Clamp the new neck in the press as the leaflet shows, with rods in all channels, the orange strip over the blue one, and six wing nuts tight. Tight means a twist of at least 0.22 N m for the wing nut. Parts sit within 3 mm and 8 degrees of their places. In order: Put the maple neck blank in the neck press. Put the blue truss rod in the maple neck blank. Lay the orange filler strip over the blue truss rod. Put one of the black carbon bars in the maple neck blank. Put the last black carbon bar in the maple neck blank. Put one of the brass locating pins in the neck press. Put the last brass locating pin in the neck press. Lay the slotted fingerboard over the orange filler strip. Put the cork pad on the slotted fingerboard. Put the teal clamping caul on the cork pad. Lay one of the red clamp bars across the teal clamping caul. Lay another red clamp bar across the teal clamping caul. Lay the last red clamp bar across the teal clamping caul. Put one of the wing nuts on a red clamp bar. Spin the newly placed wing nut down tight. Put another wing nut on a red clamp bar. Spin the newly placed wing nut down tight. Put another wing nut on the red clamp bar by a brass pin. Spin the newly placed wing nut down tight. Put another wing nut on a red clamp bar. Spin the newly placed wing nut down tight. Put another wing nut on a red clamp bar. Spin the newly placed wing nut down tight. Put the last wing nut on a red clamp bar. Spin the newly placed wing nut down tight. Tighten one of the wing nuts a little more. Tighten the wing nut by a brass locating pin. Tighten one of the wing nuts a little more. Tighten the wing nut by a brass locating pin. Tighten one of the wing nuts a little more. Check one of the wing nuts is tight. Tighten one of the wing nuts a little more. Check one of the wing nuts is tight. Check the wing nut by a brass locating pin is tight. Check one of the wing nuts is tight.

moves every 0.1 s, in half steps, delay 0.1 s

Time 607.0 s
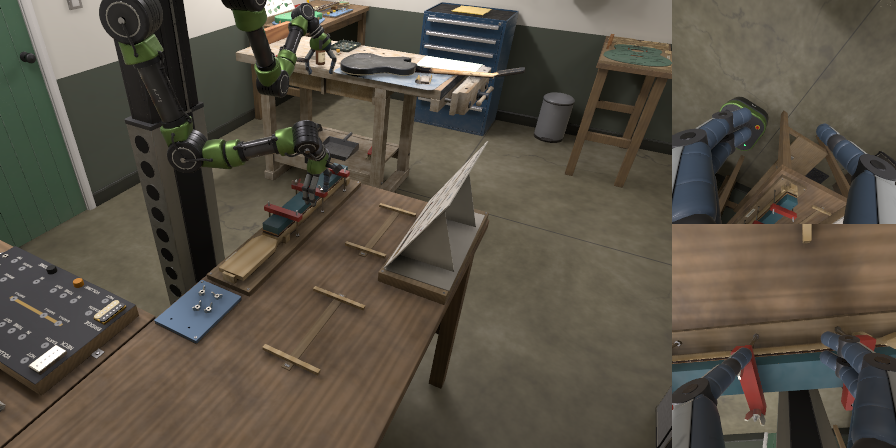C535 R493698580500600500453500412076t500454646i512548647m488548647e399656566 L489658769500600500600500502072t500545645i512457646m488456646e446649701

Rt500488499
Rt500487499
R498498502t500488498
Rt500492498
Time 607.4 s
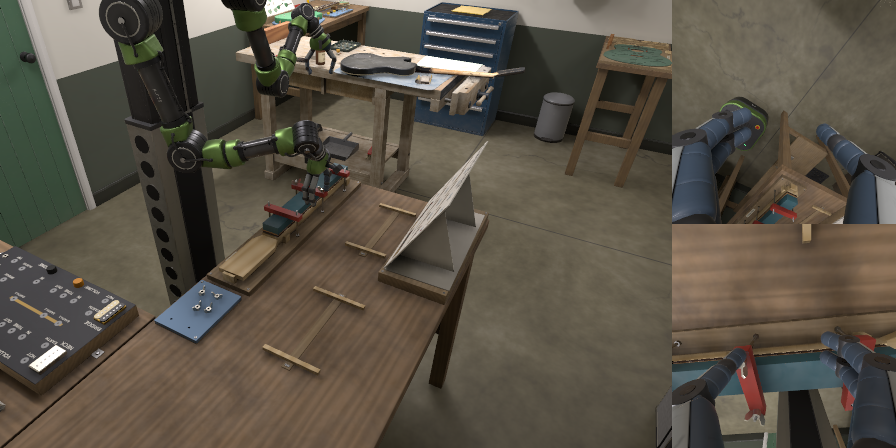C535 R493698580500600500452500412084t500447646i512548647m488548647e399656566 L489658769500600500600500502072t500545645i512457646m488456646e446649701

Rt500498499
Rt500506499
Rt500512500
Rt500514500
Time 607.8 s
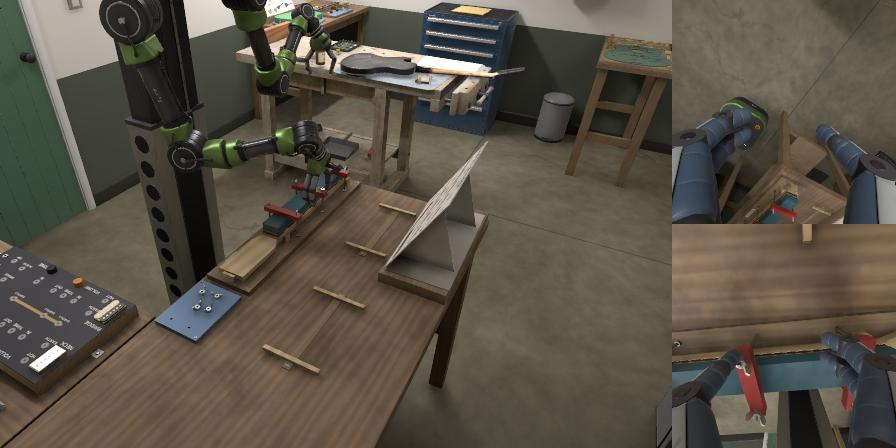C535 R493698580500600500452500412087t500444645i512548647m488548647e399656566 L489658769500600500600500502072t500545645i512457646m488456646e446649701

Rt500505501
Rt500498501
hold
hold
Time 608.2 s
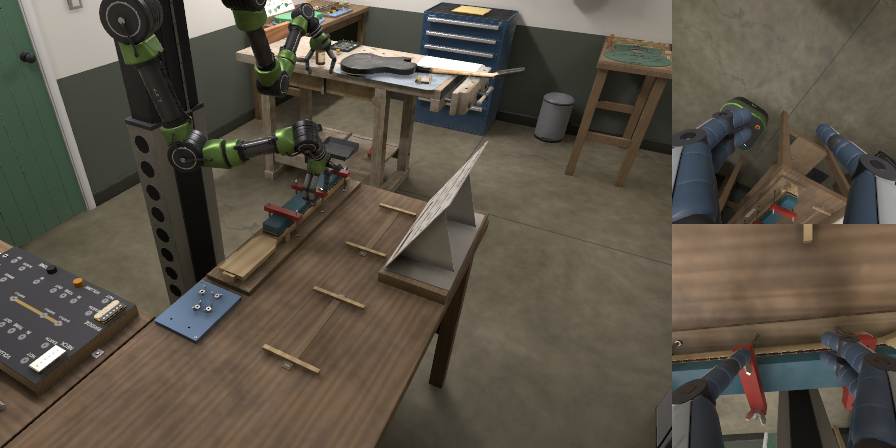C535 R493698580500600500453500412077t500453645i512548647m488548647e399656566 L489658769500600500600500502072t500545645i512457646m488456646e446649701

Rt500498500
R494500499
R492502498
R488504499
R486506499
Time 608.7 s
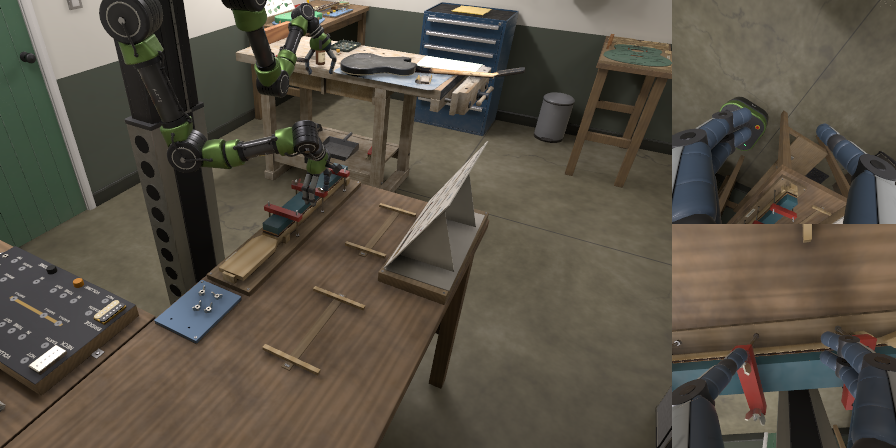C535 R493699580500600500453500412081t500450645i512548647m488548647e399656566 L489658769500600500600500502072t500545645i512457646m488456646e446649701

R484504498
R484502498
R480502499
R479502503t500501500
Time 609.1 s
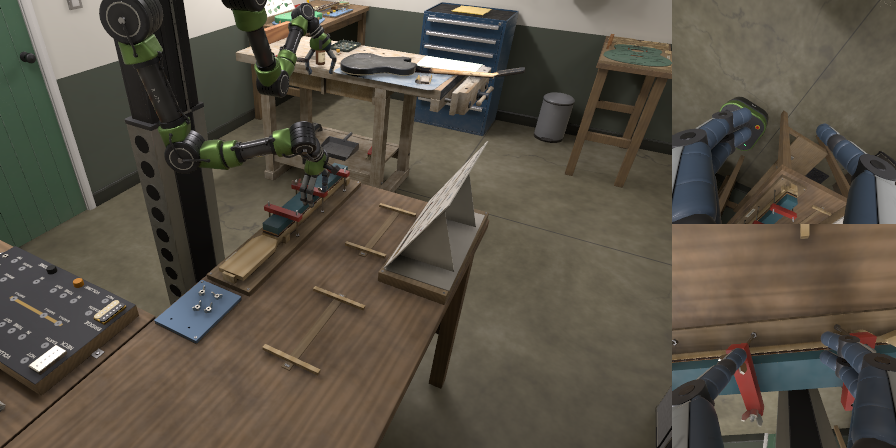C535 R491699580500600500452500412082t500449645i512548647m488548647e397656566 L489658769500600500600500502072t500545645i512457646m488456646e446649701

R476502507t500502500
R475502511t500503501
R481500512
R487498511
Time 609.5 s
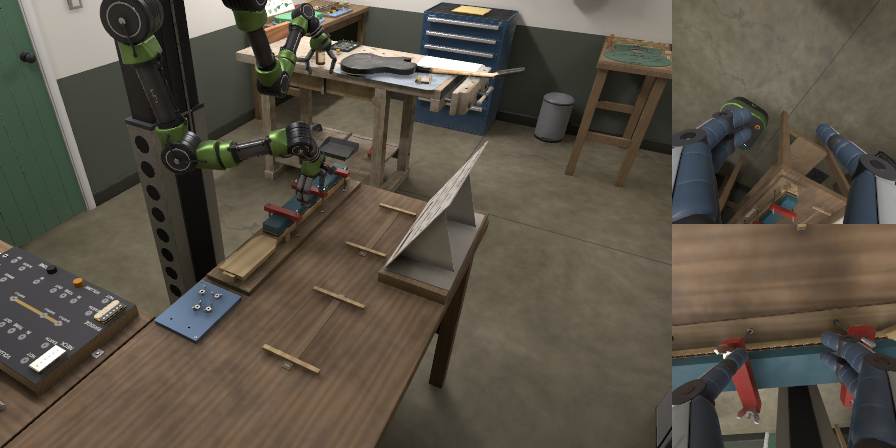C535 R488700580500600500452500412080t500451645i512548647m488548647e394657566 L489658769500600500600500502072t500545645i512457646m488456646e446649701

R491500510t500498500
R493500513t500495499
R494500517t500491498
R496498518t500489497
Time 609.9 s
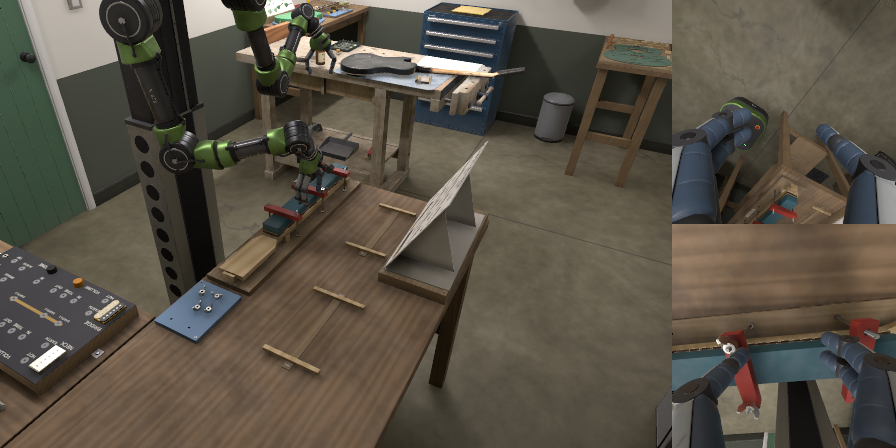C535 R487700582500600500452500412078t500453646i512548647m488548647e393657567 L489658769500600500600500502072t500545645i512457646m488456646e446649701

R498498518t500485497
R502498517t500486497
R507498514t500488498
R510498510t500495501
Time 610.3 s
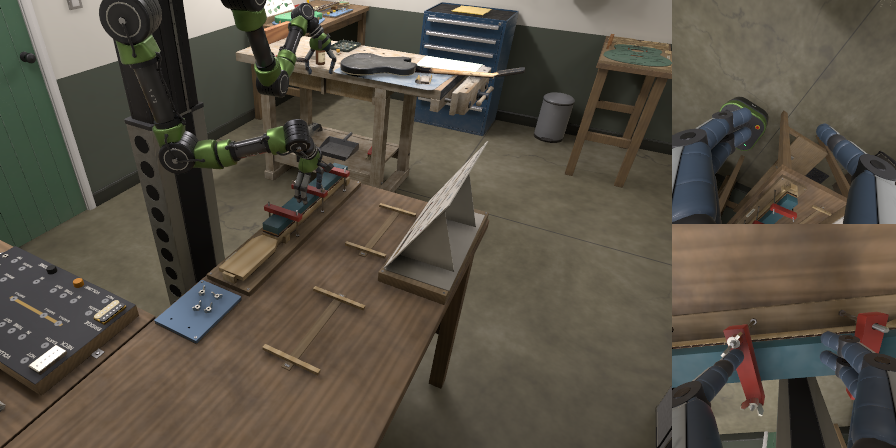C535 R487700585500600500452500412087t500444644i512548647m488548647e393657567 L489658769500600500600500502072t500545645i512457646m488456646e446649701

R510500509t500505503
R511500507t500516505
R511498505t500525504
R512498501t500528501
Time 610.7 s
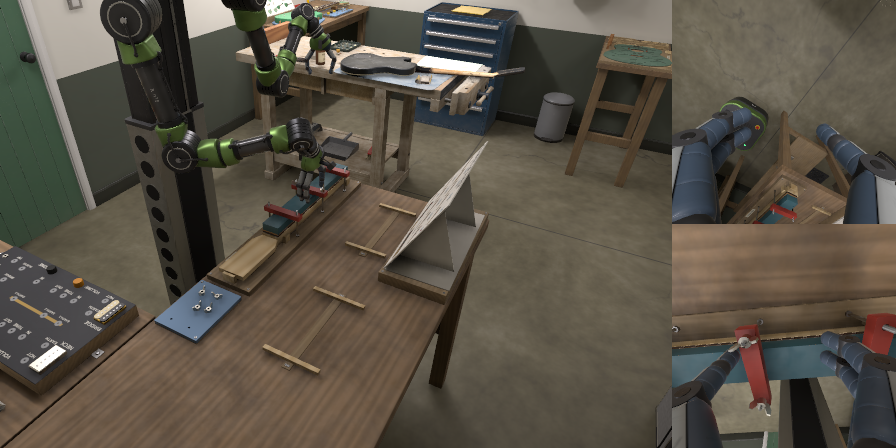C535 R488700587500600500453500412087t500444646i512548647m488548647e395657567 L489658769500600500600500502072t500545645i512457646m488456646e446649701

R513498499t500521498
R514498493t500516497
R515498487
R516500485
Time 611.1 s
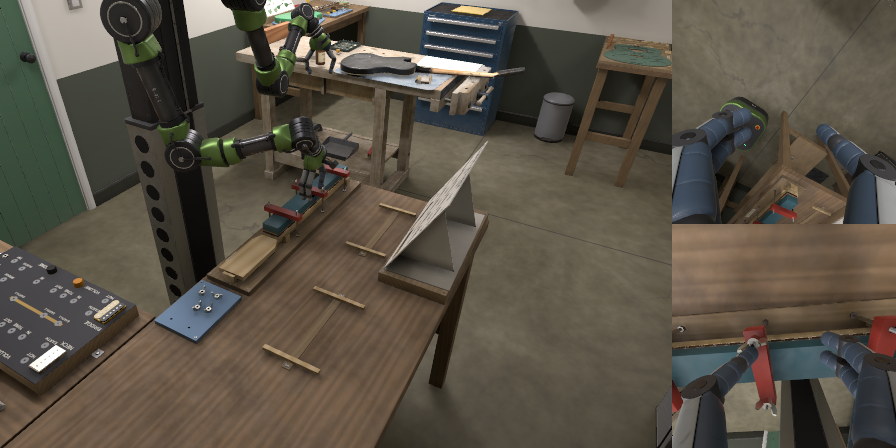C535 R490699588500600500454500411065t500465647i512548647m488548647e397656567 L489658769500600500600500502072t500545645i512457646m488456646e446649701

R519500482
R498500498498502500500
hold
hold
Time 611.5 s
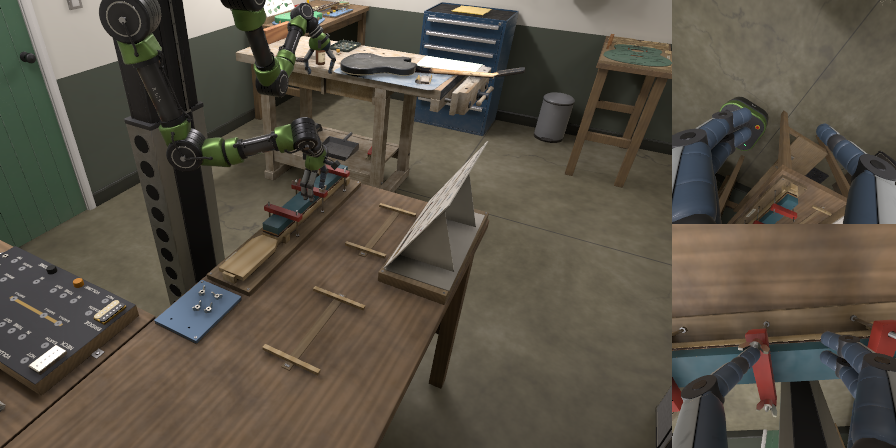C535 R491699588500600501454500411066t500465646i512548647m488548647e398656567 L488658769500600500600500502072t500545645i512457646m488456646e446649701

hold
hold
hold
R495502497500502500500
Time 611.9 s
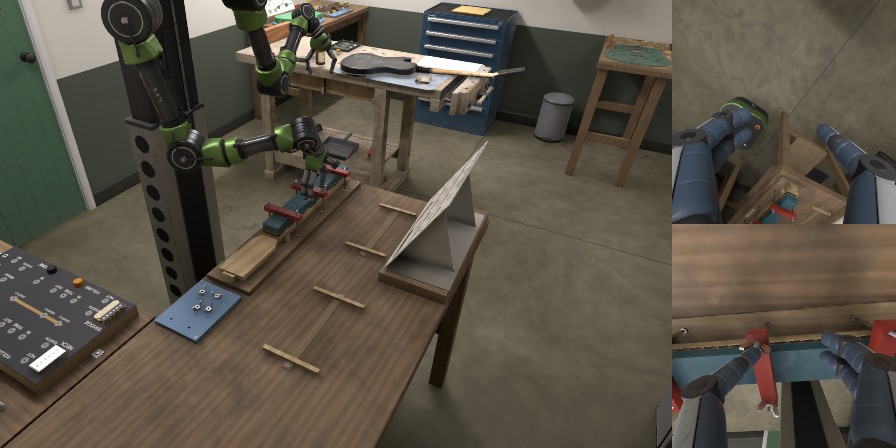C535 R491699588500600500454500411065t500466646i512548647m488548647e398656567 L489658769500600500600500502072t500545645i512457646m488456646e446649700

hold
hold
R492498498498502500500
R492492500
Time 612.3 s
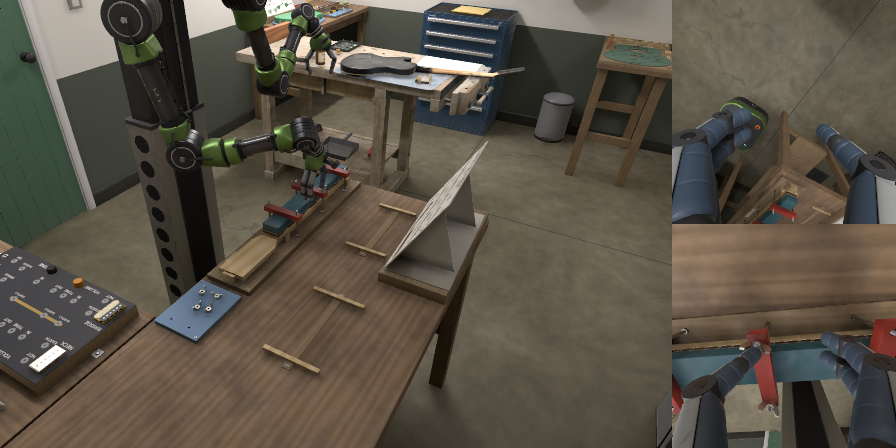C535 R491699588500600501453501412065t500466646i512548647m488548647e397656567 L489658769500600500600500502072t500545645i512457646m488456646e446649700

R493484503
R497476505
R499472506
R500470508
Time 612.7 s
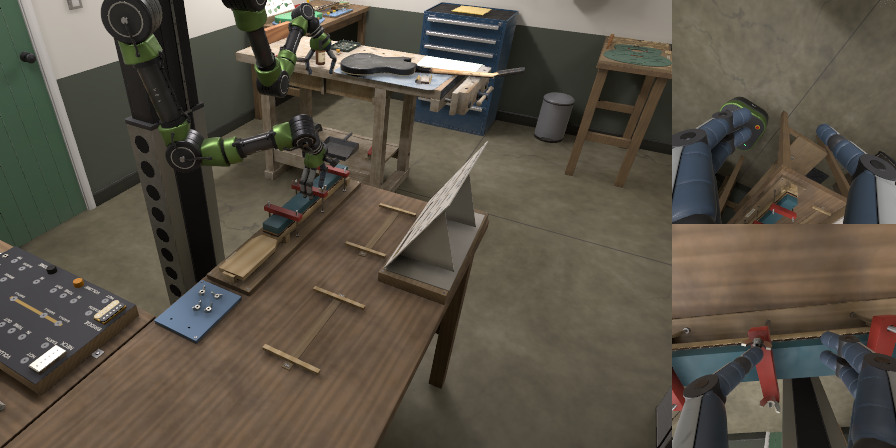C535 R491697589500600500452500412060t500470646i512548647m488548647e397656568 L489658769500600500600500502072t500545645i512457646m488456646e446649701

R501474506
R501480506
hold
hold
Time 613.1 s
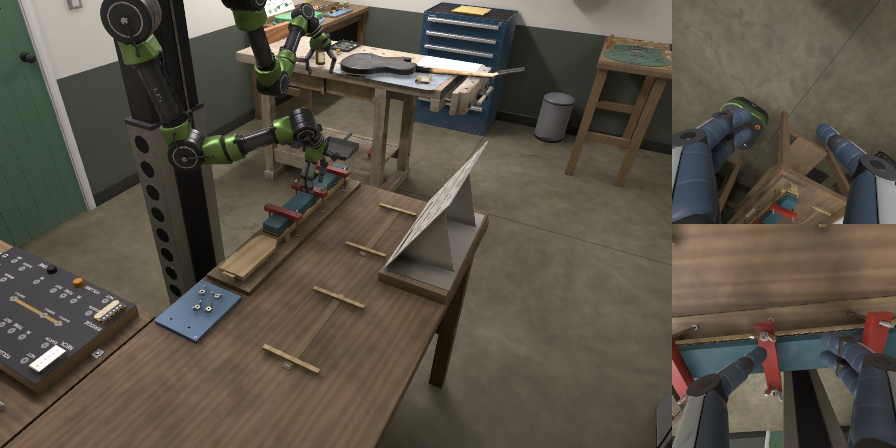C535 R491693590500600500452500412058t500473645i512548647m488548647e398656568 L489658769500600500600500502072t500545645i512457646m488456646e446649701

R498496500
hold
hold
hold
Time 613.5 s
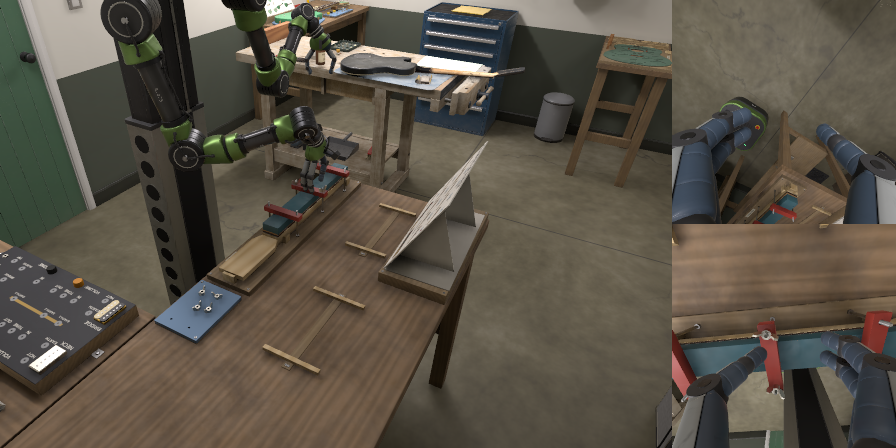C535 R491692590500600500452500412058t500473645i512548647m488548647e399656568 L489658769500600500600500502072t500545645i512457646m488456646e446649701

Rt500503501i500498501m500499501
Rt500518502i500492504m500493504
Rt500539500i500478508m500480508
Rt500556490i500468508m500467508
Rt500552483i500471505m500464504
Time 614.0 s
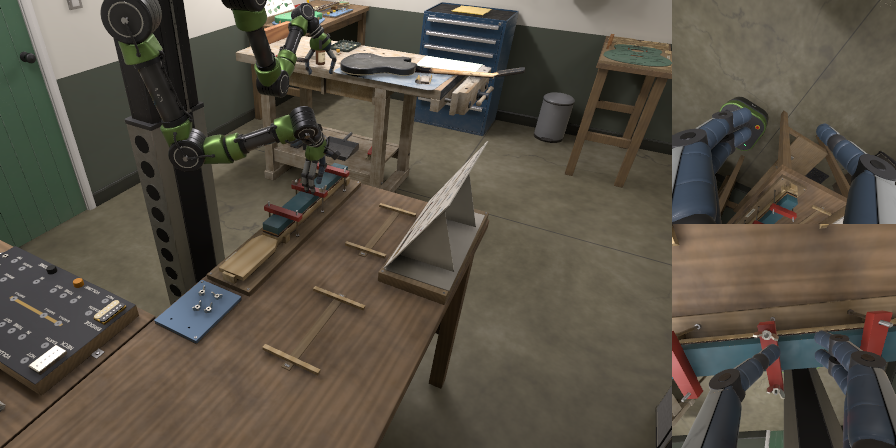C535 R491692590500600500452500412026t500495648i512538653m488539652e399656568 L489658769500600500600500502072t500545645i512457646m488456646e446649701

Rt500533484m500479502
Rt500519487i500490500
Rt500511493i500490499m500490499
Rt500506495i500481492m500480491
Rt500492501i500479476m500480476
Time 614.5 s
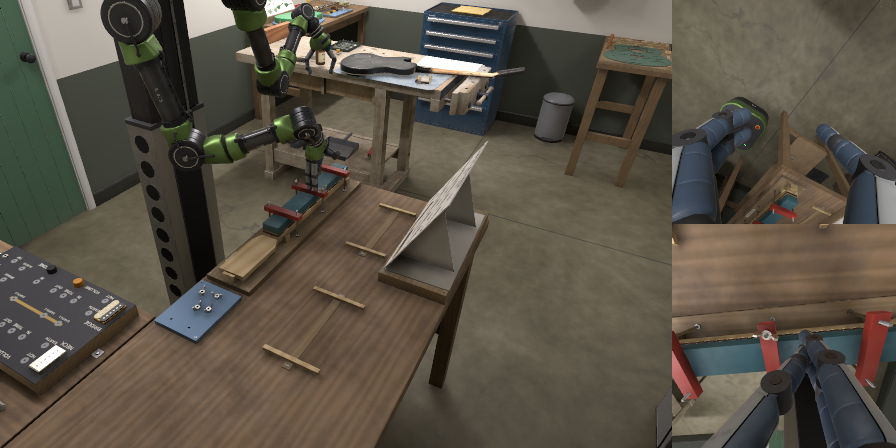C535 R491692590500600500452500412000t500524642i512526657m488526657e399656568 L489658769500600500600500502072t500545645i512457646m488456646e446649701

Rt500484503i500485458m500484459
Rt500481503i500490456m500493456
Rt500482504i500496469m500498471
Rt500483507i500497481m500498481
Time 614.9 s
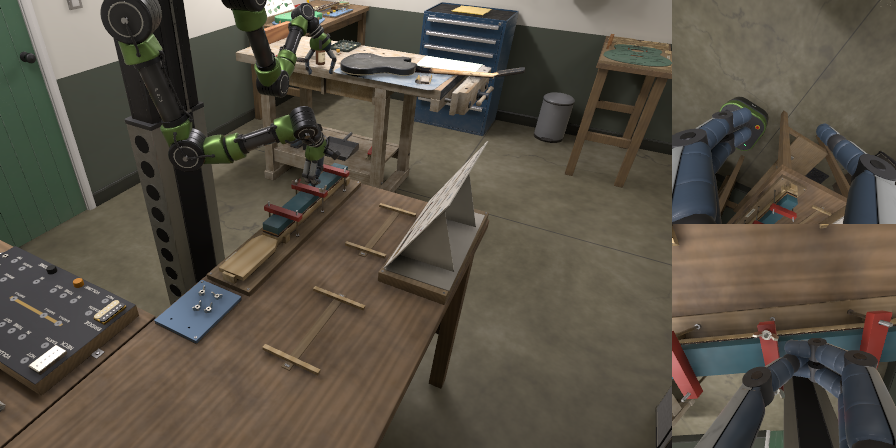C535 R491692590500600500452500412000t500522637i512510628m488510628e399656568 L489658769500600500600500502072t500545645i512457646m488456646e446649701

Rt500482511i500498489m500498489
Ri500499490m500499490
Rt500482513i500499491m500499491
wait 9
R499498506
R501498515
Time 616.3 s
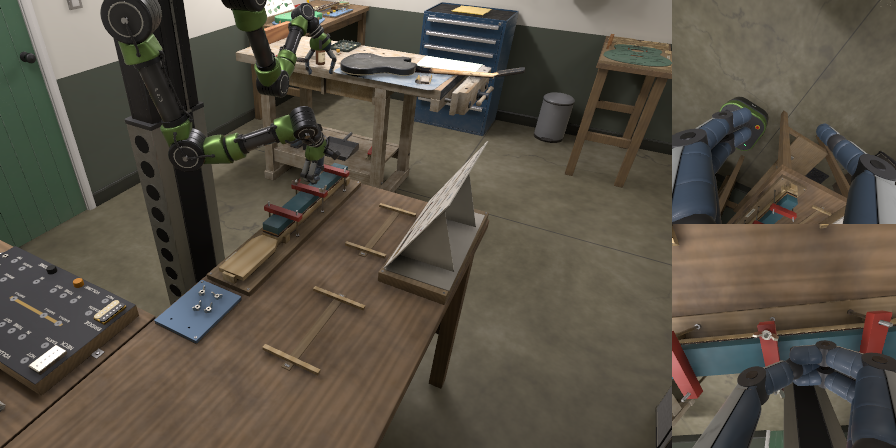C535 R491692590500600500452500412000t500526628i512513620m488514620e399656568 L489658769500600500600500502072t500545645i512457646m488456646e446649701

R503498521
R503500523
R503500521
R502500517
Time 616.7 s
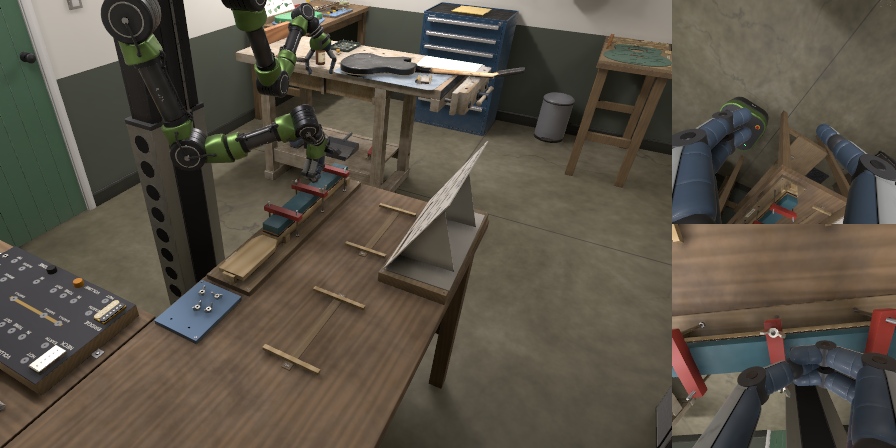C535 R492692593500600500452500412000t500526628i512513620m488514620e400656569 L489658769500600500600500502072t500545645i512457646m488456646e446649701

R502498511
R499498506
hold
hold
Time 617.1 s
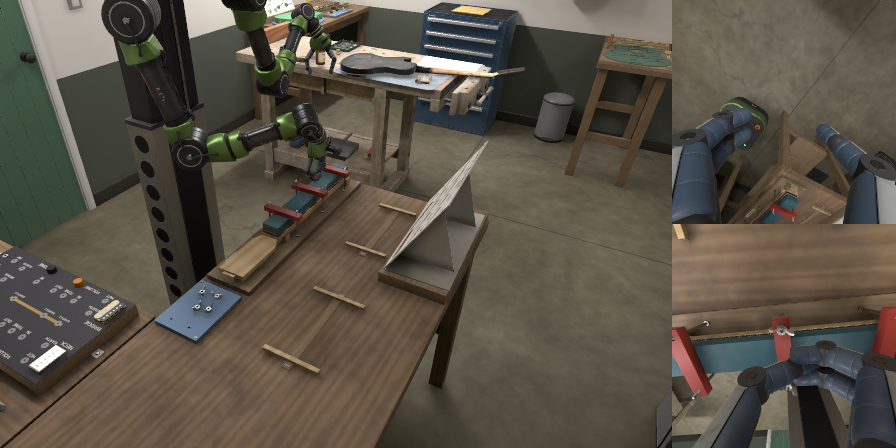C535 R493692596500600500452500412000t500526628i512513620m488514620e401655569 L489658769500600500600500502072t500545645i512457646m488456646e446649701

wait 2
Rt500477516
Rt500469519i500501500m500501500
Rt500448525i500518520m500518520
Rt500415522i500545528m500545528
Rt500408517i500559524m500559524
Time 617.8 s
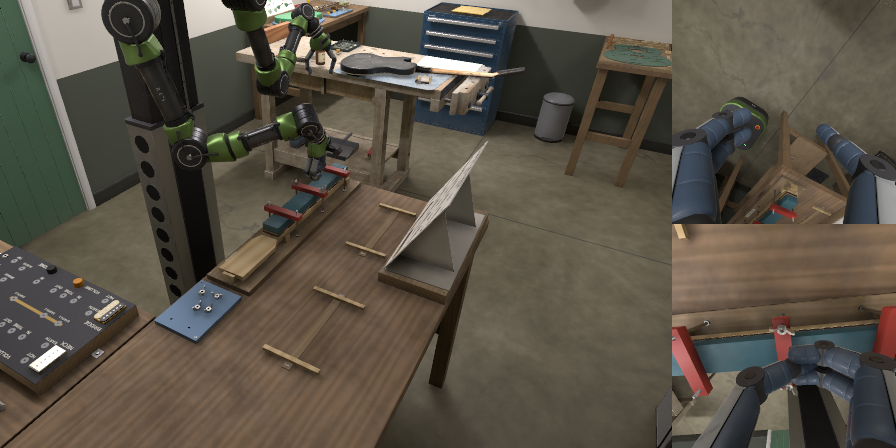C535 R493692596500600500452500412000t500523631i512512624m488512624e401655569 L489658769500600500600500502072t500545645i512457646m488456646e446649701

Ri500559515m500559515
Rt500453493
Ri500513497m500512497
hold
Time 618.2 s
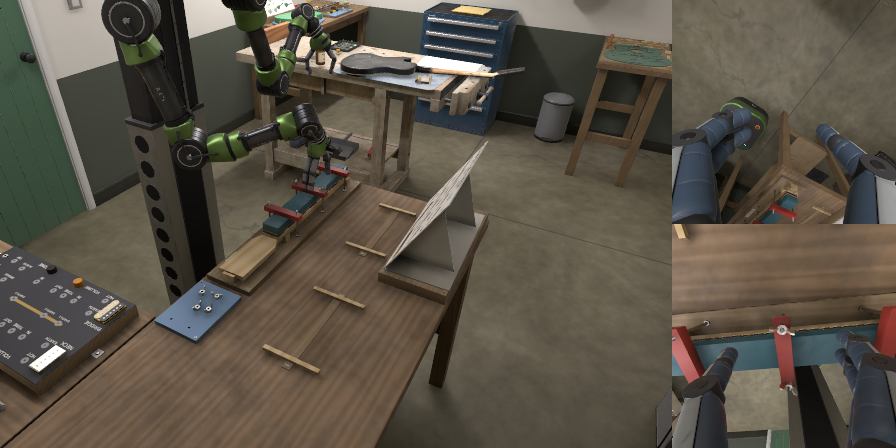C535 R493692596500600500452500412117t500434649i512567648m488567648e401655569 L489658769500600500600500502072t500545645i512457646m488456646e446649701

R497500497t500501499i500498499m500498499
R490498490t500511500i500489500m500489500
R484498480i500488500m500488500
R478500470t500510499i500489499m500489499
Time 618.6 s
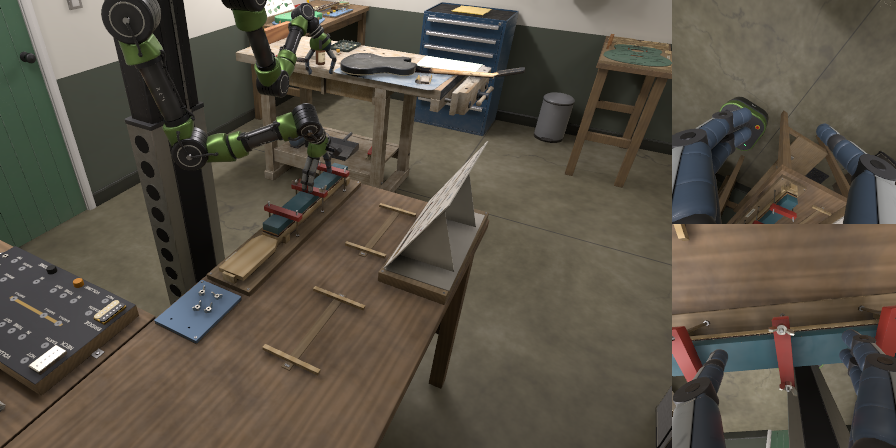C535 R493692595500600500452500412121t500429646i512568647m488568647e400655569 L489658769500600500600500502072t500545645i512457646m488456646e446649701

R475504466t500509499i500489499m500490499
R477508464t500510500i500489500m500489500
R480512469t500511500i500495500m500495500
R483518476t500504500i500494500m500494500
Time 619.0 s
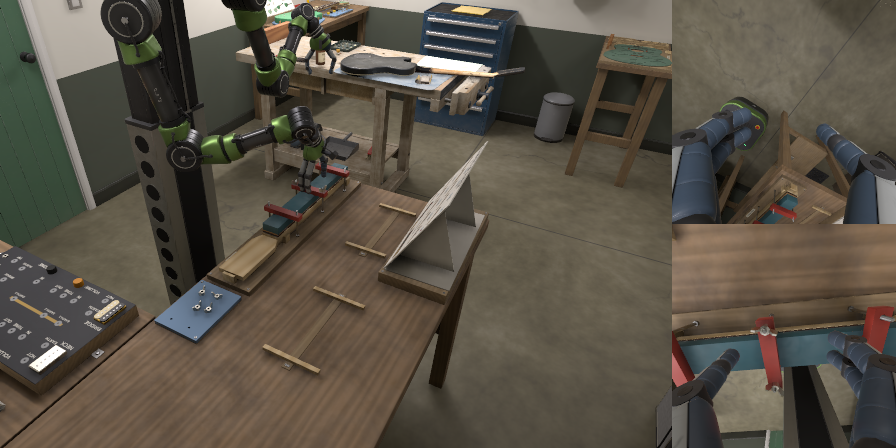C535 R489693590500600500452500412094t500442646i512554646m488554646e397656568 L489658769500600500600500502072t500545645i512457646m488456646e446649701

R488522483t500504500
R492524490t500502500i500497500m500497500
R495524495t500514499i500490500m500490500
R497522497t500502500i500497500m500497500
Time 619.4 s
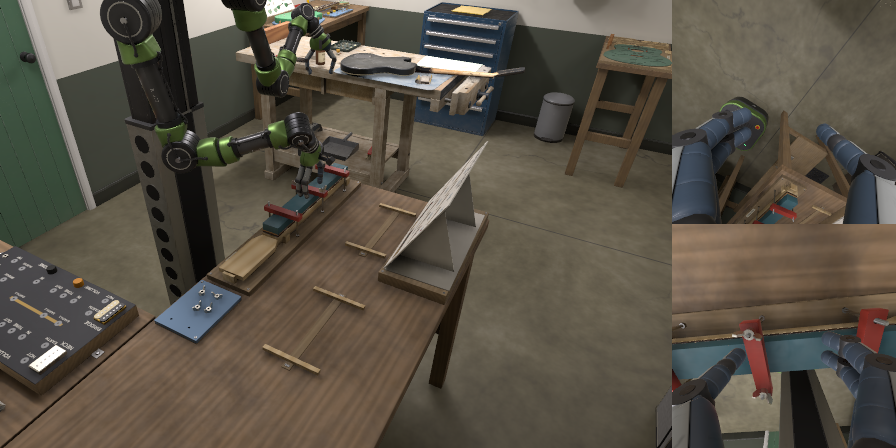C535 R487696587500600500452500412083t500449646i512549646m488548646e394657567 L489658769500600500600500502072t500545645i512457646m488456646e446649701

R496516499i500501500m500501500
Rt500495500
hold
R498500500
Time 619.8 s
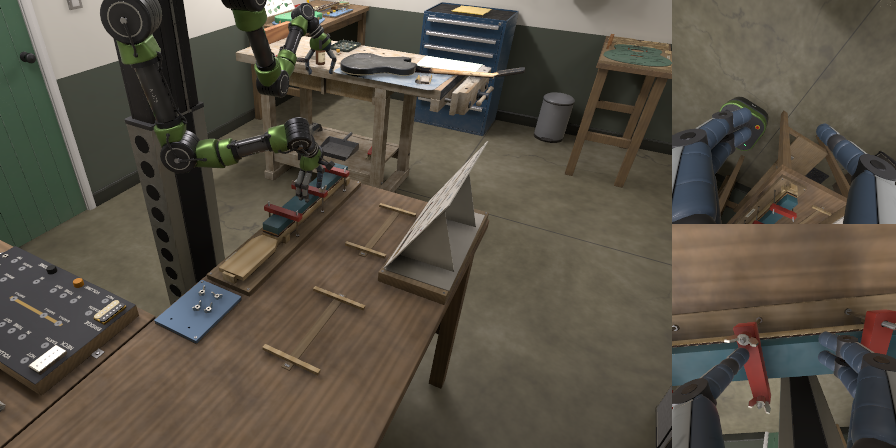C535 R487700587500600500452500412078t500452646i512547646m488546646e393657567 L489658769500600500600500502072t500545645i512457646m488456646e446649701

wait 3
R502500498
R507500497
R511498498
R511498498
